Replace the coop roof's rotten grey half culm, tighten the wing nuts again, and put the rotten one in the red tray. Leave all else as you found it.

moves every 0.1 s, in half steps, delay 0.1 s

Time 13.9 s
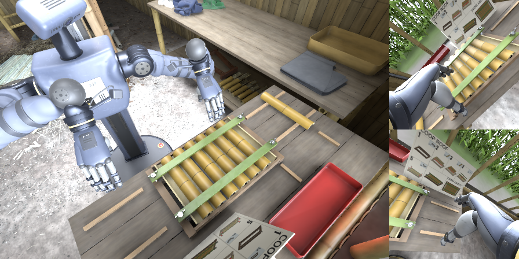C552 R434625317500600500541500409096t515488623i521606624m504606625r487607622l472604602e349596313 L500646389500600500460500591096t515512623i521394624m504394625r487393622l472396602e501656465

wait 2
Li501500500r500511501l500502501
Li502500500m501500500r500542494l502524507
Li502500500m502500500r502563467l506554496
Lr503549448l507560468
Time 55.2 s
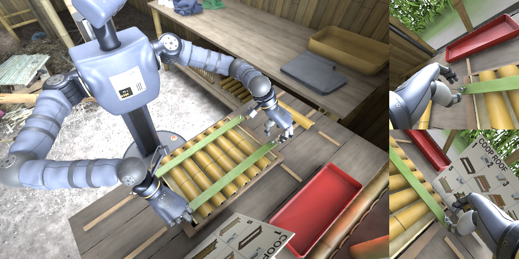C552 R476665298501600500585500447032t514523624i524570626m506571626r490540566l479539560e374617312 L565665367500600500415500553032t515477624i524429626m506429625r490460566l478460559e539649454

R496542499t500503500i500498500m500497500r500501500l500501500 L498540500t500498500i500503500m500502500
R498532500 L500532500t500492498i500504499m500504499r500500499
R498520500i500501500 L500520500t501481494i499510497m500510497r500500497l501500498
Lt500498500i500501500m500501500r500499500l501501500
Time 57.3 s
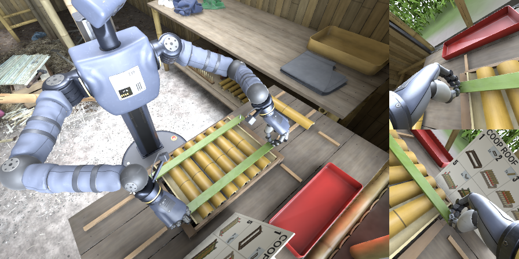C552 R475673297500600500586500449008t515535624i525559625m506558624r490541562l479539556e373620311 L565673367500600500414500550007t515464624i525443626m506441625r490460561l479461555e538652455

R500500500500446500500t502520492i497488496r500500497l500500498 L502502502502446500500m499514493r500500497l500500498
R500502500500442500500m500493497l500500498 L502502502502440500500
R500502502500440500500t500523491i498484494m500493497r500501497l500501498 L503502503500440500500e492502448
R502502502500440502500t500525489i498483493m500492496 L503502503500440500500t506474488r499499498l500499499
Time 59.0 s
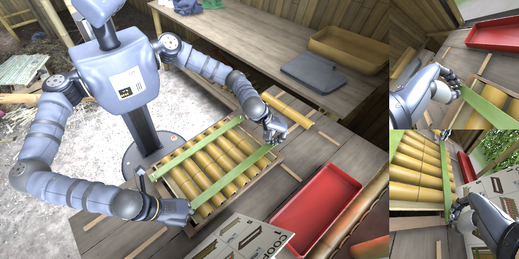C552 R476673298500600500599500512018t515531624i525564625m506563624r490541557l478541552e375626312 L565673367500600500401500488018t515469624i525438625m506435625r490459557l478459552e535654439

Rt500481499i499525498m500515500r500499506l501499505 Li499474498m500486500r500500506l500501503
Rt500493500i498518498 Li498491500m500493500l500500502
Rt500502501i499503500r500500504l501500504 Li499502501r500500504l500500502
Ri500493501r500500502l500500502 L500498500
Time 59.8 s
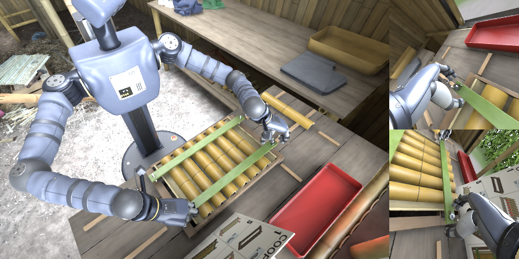C552 R476673297500600500599500512060t515510625i524585625m506584625r490540566l479539559e375626312 L565673367500600500401500488059t515491624i524416626m506416626r490460566l478461559e535654439

hold
Ri500498500
hold
hold
R498502498
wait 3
L519498494
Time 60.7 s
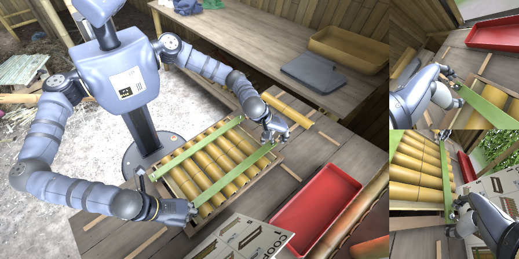C552 R475673297500600500599500512059t515510625i524584626m506584625r490540566l479539559e375626312 L565673367500600500401500488059t515491624i524416626m506416626r490460566l479461560e535654439

L538496487
L535496482500502500500
Ri499498499 L524498478500506498500
L527500484500510498500
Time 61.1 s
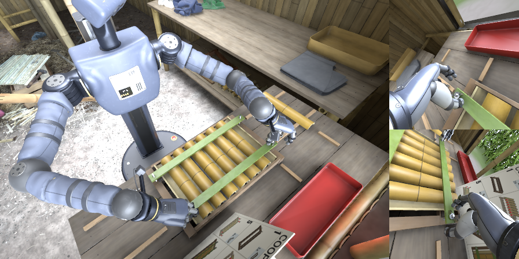C552 R475673297500600500599500512059t515510625i524584626m506584625r490540566l479539559e375626312 L571672365499600500401499488059t515491624i524416626m506416626r490460566l479461560e536652437

R502500500 L537500492500510500500
R521498493 L541498507500510500500
R538496487i500500501 L534500523500512500500t502495501
R535496482500504500500i500501501 L520500534500512498500t501493501
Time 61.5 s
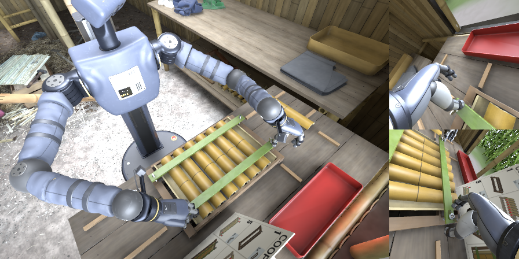C552 R478673296500600500599500512058t515510625i523582625m506584625r490540566l479539559e380626312 L578672363500600501400500497063t516495624i524416626m506416626r490460566l479461560e537650438

R526496480498506500500 L501500541500512500500t499493500
R527498484498508500500i501501500 L482498537500512500500t497494500
R537498492500512498500 L467500526500512500500t496498500
R541498507500512498500t499502500e528486506 L459502507500514500500t495501500
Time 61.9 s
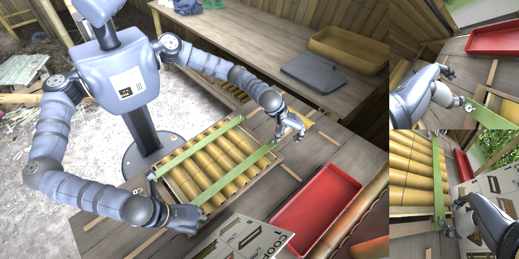C552 R483673293499600500600501508061t516508625i523583626m506584625r490540566l479539559e385626313 L578672370500600500400500505055t519486625i524416626m506416626r490460566l479461560e538651446

R534498523500512500500t499504500e521484503 L457502489500514500500t496504500e501500506
R518498533500512500500 L465500473500512502500t497506500
R500498537500512500500t501505500 L479496460500512500500t500506500
R481500535500512500500t503505500 L496500454500512500500t502505500
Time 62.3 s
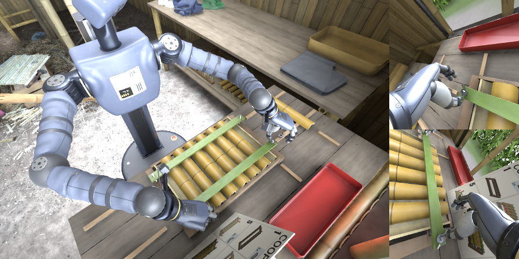C552 R490672297500600500600500498061t512508624i524584625m506584625r490540566l479539559e388623314 L570672368500600500401500515056t511487625i524416626m506416626r490460566l479461560e538651446

R467500526500514500500 L513498456498512500500t503504500
R457502508500514500500t505500500 L528498469498512500500t505503500
R455502490500512500500t504496500 L537498483500512500500t506500500
R462502470500512500500t503494500 L539498499500512498500t506497500
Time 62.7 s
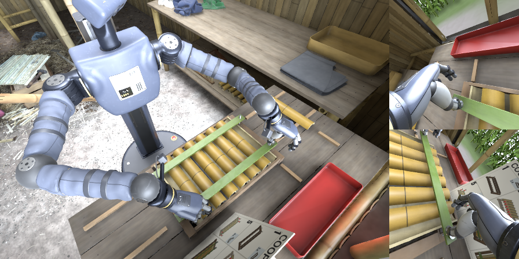C552 R484672301500600500599500489053t516516624i524584625m506584625r490540566l479539559e379621312 L574672360499600500403499524065t513496624i524416626m506416626r490460566l479461560e537650441

R476502458500512500500t500493500 L534498515500512498500t504493500
R498500455500512500500t498494500 L524500534500510500500t501492500
R515500458500512500500t496495500 L510500543500510500500t497491500
R530498469500512500500t495498500e538490504 L489502541500512500500t495493500
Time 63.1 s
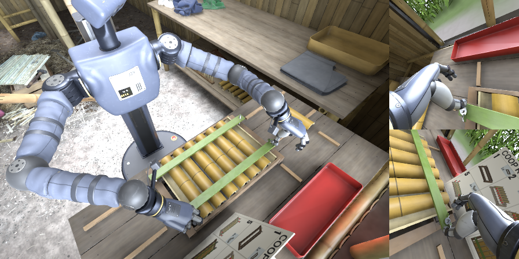C552 R480672294500600500598500481060t519509624i524584625m506584625r490540566l479539559e377622312 L579672362500600500405500532062t521494624i524416626m506416626r490460566l479461560e538649445

R539498483500512500500e543492509 L473502533500514500500t492496500
R542496503500512500500t497504500e541492507 L461502517500514500500t492501500
R535498519500512500500 L454502498500512500500t494504500
R520498532498512500500t500506500 L460500478500512502500t497506500
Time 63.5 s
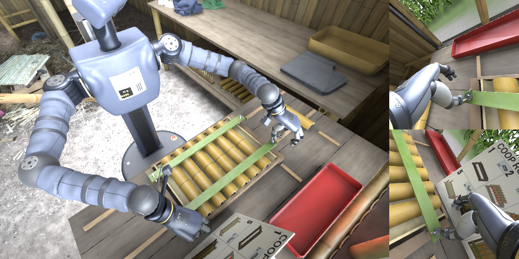C552 R487672290500600501596500472064t513505624i524584625m506584625r490540566l479539559e386621313 L574671368500600500408500540052t515483624i524416626m506416626r490460566l479461560e539650454

R504498538498512500500t502507500 L471500463500512502500t500506500
R488500538500512498500t505506500 L490500455500512500500t502506500
R472500531500512500500t507503500 L506498456500512500500t504505501e498492466
R458502516500512500500t507499501 L523498464500512500500t505502501
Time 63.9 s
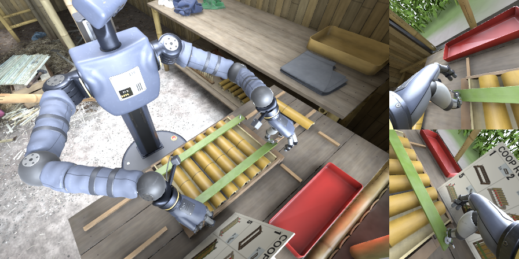C552 R489672296500600500593500464056t510513624i524584625m506584625r490540566l479539559e386618313 L569672362500600500412500548059t509490624i524416626m506416626r490460566l479461560e538651449

R454502498500512500500t505496501 L534498478500512498500t507499501
R458504477502514502500t502494501 L536498494500512498500t506495500
R468502460502514502500t500493500 L536498512498512498500t503492500
R488500456500512500500t497494500 L527500529498512500500t500491500
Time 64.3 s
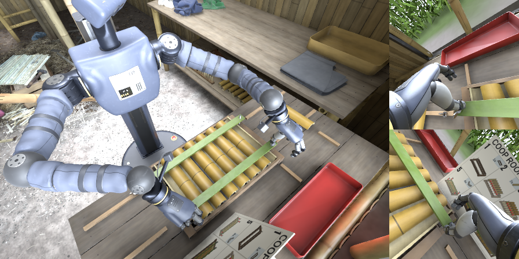C552 R480672296500600500589500455055t519514625i524584625m506584625r490540566l479539559e378617312 L574671357500600501417499556066t517497624i524416626m506416626r490460566l479461560e538649445

R509498457498510500500t495496500 L514500542500510500500t496492500
R527498467500510500500t495499500 L496500544502512500500t494494500
R536498479500512500500t495502500 L480502537502512500500t492498500
R541498499500512500500 L464504522500512500500t492503500
